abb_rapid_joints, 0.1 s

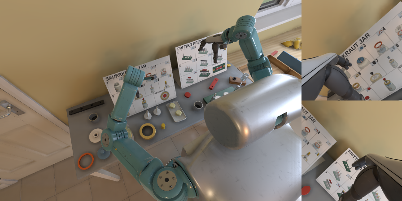R joints 78 48 -28 117 64 -115 42, 480 -290 323, 0 0 -100, 100 0 0, 96, tips 15 -12 123, 21 106 124, 4 106 125. L joints 72 22 -36 108 36 -115 45, 542 147 254, 0 0 -100, -100 0 0, 96, tips 15 12 123, 21 -106 124, 4 -106 125. Torso joints 295. Base. Camera 81 276 846, 49 -24 -84, -50 -87 -4
T_ROB_R: MoveAbsJ [78.4,48.5,-27.6,116.6,63.5,-115.4,42.4], vmax, fine, tool0;
T_ROB_R: g_MoveTo 96.0;
T_ROB_R: Set_thumb [15.0,-11.9,123.1];
T_ROB_R: Set_index [21.2,105.6,124.3];
T_ROB_R: Set_middle [4.0,106.2,125.3];
T_ROB_L: MoveAbsJ [72.4,21.5,-36.3,107.8,36.3,-115.2,44.6], vmax, fine, tool0;
T_ROB_L: g_MoveTo 96.0;
T_ROB_L: Set_thumb [15.2,12.0,123.1];
T_ROB_L: Set_index [21.2,-105.7,124.2];
T_ROB_L: Set_middle [4.1,-106.2,125.3];
Set_torso [295.1];
Set_base [0.0,0.0,0.0];

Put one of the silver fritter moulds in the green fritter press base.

T_ROB_R: MoveAbsJ [78.5,48.4,-27.6,116.7,63.5,-115.5,42.5], vmax, fine, tool0;
T_ROB_L: MoveAbsJ [72.3,21.6,-36.2,108.0,36.3,-115.2,44.7], vmax, fine, tool0;
Set_base [4.1,49.1,2.9];
